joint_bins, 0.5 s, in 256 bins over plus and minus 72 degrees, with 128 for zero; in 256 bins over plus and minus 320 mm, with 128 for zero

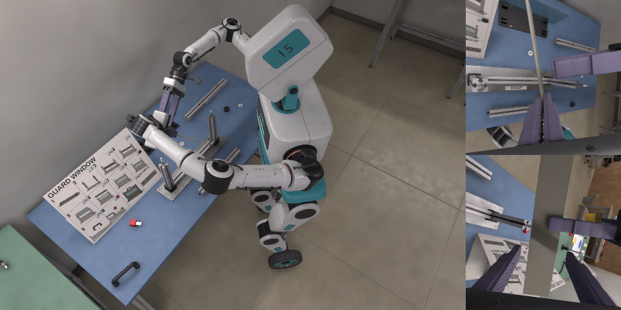R joints 107 66 -98 112 -63 42 -112, 516 -129 1113, 40 71 -57, 28 50 82, 79. L joints 110 9 -103 59 -35 80 17, 485 -70 1103, -27 -50 -82, -40 -71 57, 3. Torso joints 371. Base. Camera 360 768 2116, -7 -57 -82, -99 15 -1

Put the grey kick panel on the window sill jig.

130 136 132 129 133 136 124 158 128 128 128 128 128 128 128 1 128 128 128 128
